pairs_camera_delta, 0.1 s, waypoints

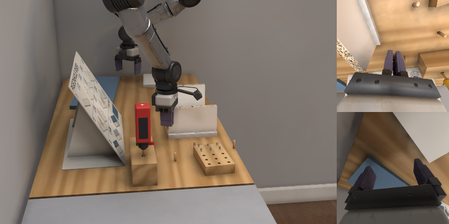R -185 -197 2298, 1 93 36, 84 19 -50, 94. L -4 31 1646, 1 94 35, -24 34 -91, 6. Base. Camera 1477, -1 -93 -36

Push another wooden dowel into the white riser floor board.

R: position x=+0 y=+1 z=-1 rotation rx=-0.1 ry=-0.2 rz=-0.2 | L: position x=+1 y=-31 z=+0 rotation rx=+0.0 ry=-0.4 rz=-0.2 grip=-6 | base forward=+0 left=+0 turn_left=+0.0
